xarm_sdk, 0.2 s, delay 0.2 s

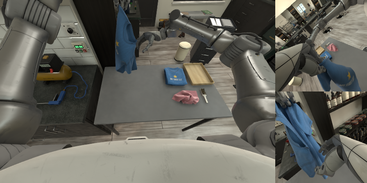R 695 -53 322, -52 64 -57, 78 63 0, 47, tips 13 20 134, 25 83 135, 6 82 136, -12 83 131. L 701 47 523, 0 0 -100, 26 97 0, 0, tips 17 -44 135, 24 -56 136, 8 -55 136, -11 -52 132. Base. Camera 128 -5 681, 54 -3 -84, -5 -100 0
right.set_servo_cartesian([695.2, -52.5, 322.2, -179.9, -55.3, 128.9])
right.set_gripper_position(383)
right.move_thumb(13.5, 19.5, 134.0)
right.move_index(24.6, 82.6, 135.5)
right.move_middle(6.2, 82.2, 135.5)
right.move_ring(-11.5, 83.5, 131.2)
left.set_servo_cartesian([700.7, 46.9, 522.8, 179.8, -0.1, 165.1])
left.set_gripper_position(0)
left.move_thumb(17.3, -43.5, 135.0)
left.move_index(24.2, -56.2, 136.3)
left.move_middle(7.7, -55.1, 136.3)
left.move_ring(-11.1, -51.8, 131.6)
base.move(0.0, 0.0, 0.0)

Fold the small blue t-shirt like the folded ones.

right.set_servo_cartesian([687.5, -18.5, 316.9, -179.9, -55.0, 134.8])
right.set_gripper_position(386)
right.move_thumb(13.7, 19.2, 134.1)
right.move_index(24.6, 82.8, 135.5)
right.move_middle(6.2, 82.4, 135.6)
right.move_ring(-11.6, 83.3, 131.1)
left.set_servo_cartesian([700.7, 47.5, 523.0, 179.8, -0.1, 165.1])
left.move_thumb(20.3, -69.4, 124.9)
left.move_index(21.8, -39.7, 129.8)
left.move_middle(5.7, -45.8, 132.2)
left.move_ring(-11.1, -52.5, 131.5)
